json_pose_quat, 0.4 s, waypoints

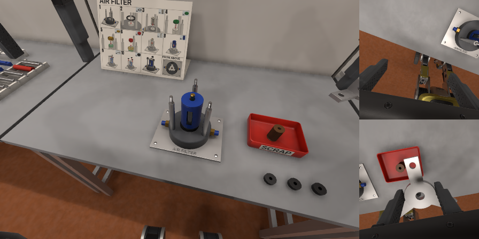R 395 -337 236, 0 0 -100, -13 -99 0, 55. L 332 229 314, 0 0 -100, 0 -100 0, 110. Base. Head 5 50. Camera 117 7 425, 64 6 -77, 9 -100 0
{"right": {"position": [0.395, -0.337, 0.236], "rotation": [0.001, 0.998, -0.068, -0.001], "gripper": 0.055}, "left": {"position": [0.332, 0.229, 0.314], "rotation": [0.000, 1.000, 0.000, 0.000], "gripper": 0.110}, "base": [0.000, 0.000, 0.000], "head": [0.086, 0.873]}

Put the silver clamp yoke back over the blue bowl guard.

{"right": {"position": [0.406, -0.173, 0.241], "rotation": [-0.001, 0.998, -0.067, -0.001], "gripper": 0.035}, "left": {"position": [0.331, 0.229, 0.314]}, "head": [0.086, 0.871]}
